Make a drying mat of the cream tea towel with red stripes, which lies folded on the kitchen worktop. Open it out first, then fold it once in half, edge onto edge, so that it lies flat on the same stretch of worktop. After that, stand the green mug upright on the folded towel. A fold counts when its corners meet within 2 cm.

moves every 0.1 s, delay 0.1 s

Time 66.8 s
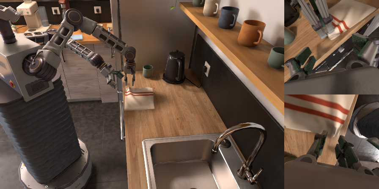C538 R477710560495600500400495501036e395596556 L457711564572562470461500408112e329650626

R497504499500499498488
R495510499500499497500
R494513499500499497500
R495512499500499497500
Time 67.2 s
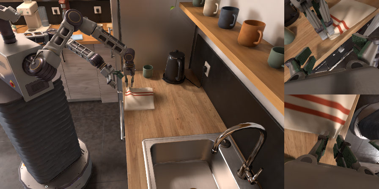C538 R476713560497600500400497500024e394597556 L457711563572562470461500408112e329650626

R497507499500499498500
hold
hold
hold
R498498500500500499476
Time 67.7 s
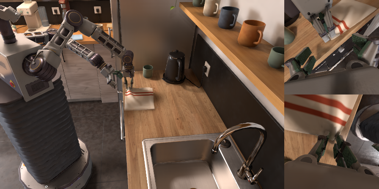C538 R476716560499600500400499499024e394598557 L457711564572562470461500408112e329650626

hold
hold
hold
hold
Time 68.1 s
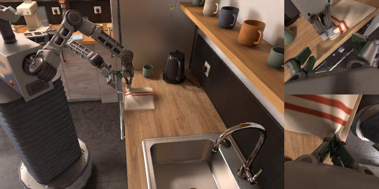C538 R476716560500600500400500499002e393598557 L457711564572562470461500408112e329650626

hold
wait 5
R502486497
R505474494
R506468493e502489493
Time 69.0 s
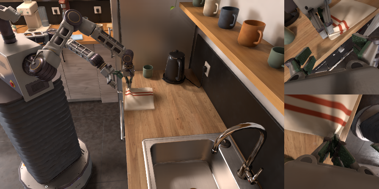C538 R477713559500600500400500499002e393598557 L457711564572562470461500408112e329650626

R506470493
R507470493
R506470493
R506469494
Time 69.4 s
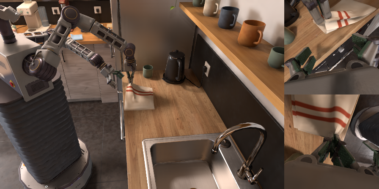C538 R480700556500600500400500498002e392592554 L457711564572562470461500408112e329650626

R505472494
R503482496
R500493498
hold
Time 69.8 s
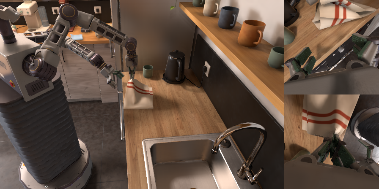C538 R483691554500600500400500498002e391589552 L457711563572562470461500408112e329650626

hold
hold
hold
R502481492502498500500e505490490 L489487503499500498500
R506463484504495499500 L481476506499500497500
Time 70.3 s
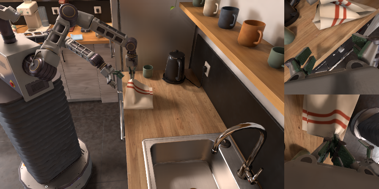C538 R483691554500600500400500498002e391589552 L457711564572562470461500408112e329650626

R506455480506494499500 L478471508499500496500
R505456481505494499500 L477472505498500496500
R506456483505493499500 L479471505498500497500
R505456486506492498500e501479477 L482471504498500497500
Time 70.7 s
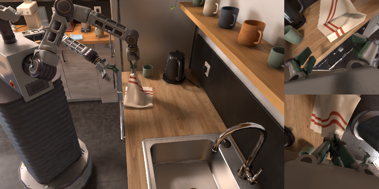C538 R486672545501600508401502489002e391579544 L448699567576557469462500408112e320648635

R504456487509490496500 L485469502498501496500
R502455489511489495500 L487467499499501496500e489486508
R500454490511488494500 L490465497499501497500
R499454492511487494500 L493465495498501497500
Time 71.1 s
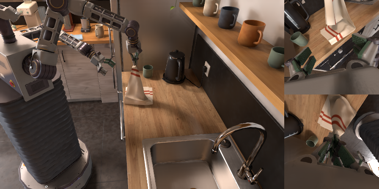C538 R489653540505597523404511475002e389568532 L442685568579552467461501408112e313644640

R498455493511488495500e495491480 L496467493498501497500
R499454493511488495500e496497490 L498466493498501497500
R500454494511488494500e498498493 L498466493499501497500
R500452495511488493500e500497495 L498464492499501496500
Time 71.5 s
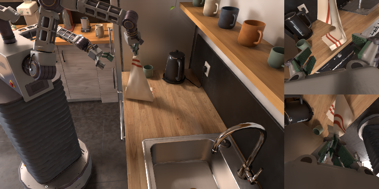C538 R489634537508592540411524461002e385562523 L441671565580548465460500408112e311638641

R499453494510488493500e500496493 L498465491498501496500
R499452494509489492500e500497494 L497465492498501497500
R499452494509490491500e500497493 L497465492499501497500
R499453495509490491500e502498495 L498466492499501496500
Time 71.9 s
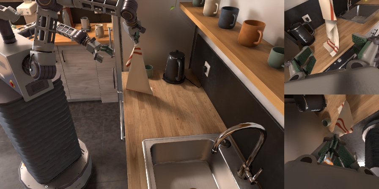C538 R489614535510584554423540451002e383560519 L441656561582543463458500409112e311633641

R499452495509490491500e504498493 L498466492498501496500
R499452495509490491500e507499494 L498466492498501497500
R499453495509490491500e507498489 L498466492499501497500
R499456495508491491500 L498467492499501496500
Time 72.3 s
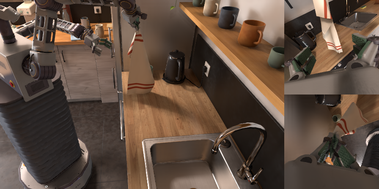C538 R490593532512575566437557447002e383559516 L441642558583539460457500410112e311628640

R498472496505494494500 L497479495
R498489499
hold
hold
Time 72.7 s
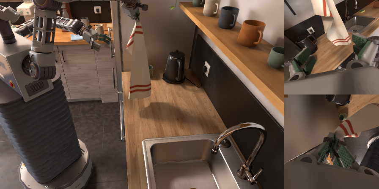C538 R490584531512570571445564446002e384557511 L440635556584536460457500410112e311625640

hold
R497498499
L497498498
hold
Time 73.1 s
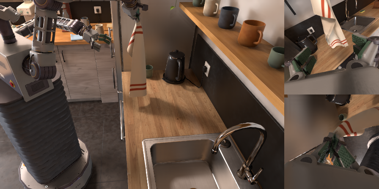C538 R490584531512570571445564446002e384557512 L441636557584536460457500410112e311625640

R497498499 L497498500
hold
hold
hold
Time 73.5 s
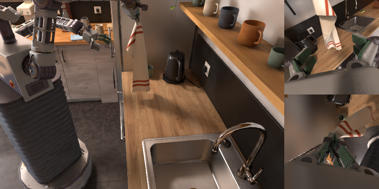C538 R489584531512570571445564446002e384557511 L440635557584536460457500410112e311625640

hold
hold
hold
hold
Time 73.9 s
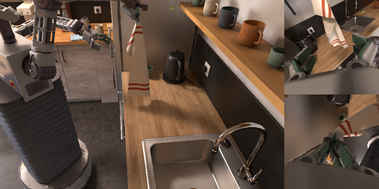C538 R489584531512570571445564446002e384557512 L440635557584536460457500410112e311625640

hold
hold
hold
hold
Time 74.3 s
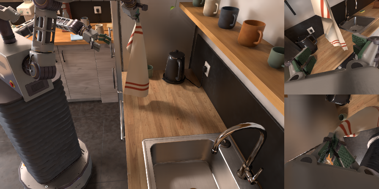C538 R489584531512570571445564446002e384557512 L440635557584536460457500410112e311625640

hold
hold
hold
hold
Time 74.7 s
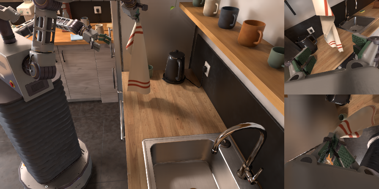C538 R489584531512570571445564446002e384557512 L440635557584536460457500410112e311625640

hold
hold
hold
hold
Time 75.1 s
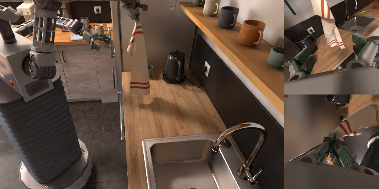C538 R489584531512570571445564446002e384557512 L440635557584536460457500410112e311625640

hold
hold
hold
hold
